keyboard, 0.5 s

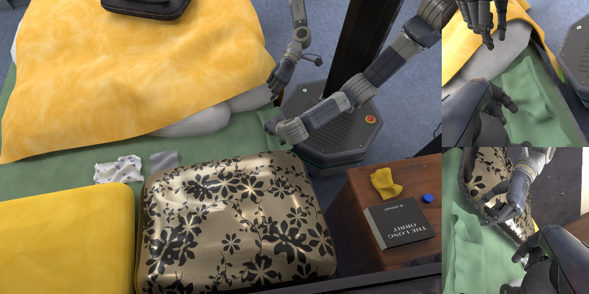R 106 907 746, -51 82 -27, -23 -43 -87, 20, tips 15 22 125, 15 71 126, 6 43 74, -10 40 66, -21 39 60. L 113 951 578, -2 100 -1, 28 0 -96, 29, tips 15 -17 124, 15 -77 125, 6 -43 74, -10 -40 66, -22 -39 60. Camera 1013, -10 86 49, 99 12 0

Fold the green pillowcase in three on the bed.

R> x1 L> d1 r3 w1 l1
